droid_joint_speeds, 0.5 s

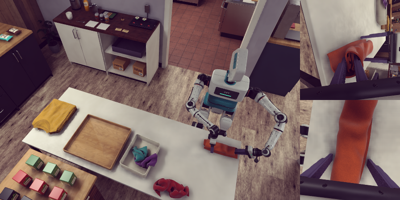R joints 78 8 -77 66 80 -87 -35, 534 18 17, -1 17 -98, 100 3 0, 112. L joints 97 45 -131 67 -3 63 161, 536 188 35, 0 -84 -54, 3 -54 84, 22. Torso joints 286. Base. Camera 1550 -184 1721, -59 -24 -77, -36 93 -1

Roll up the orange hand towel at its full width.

[0.00, 0.00, 0.00, 0.00, 0.00, 0.00, 0.00, 0.22, 0.00, 0.00, 0.00, 0.00, 0.00, 0.00, 0.00, 0.83, 0.000, 0.000, 0.000, 0.000]
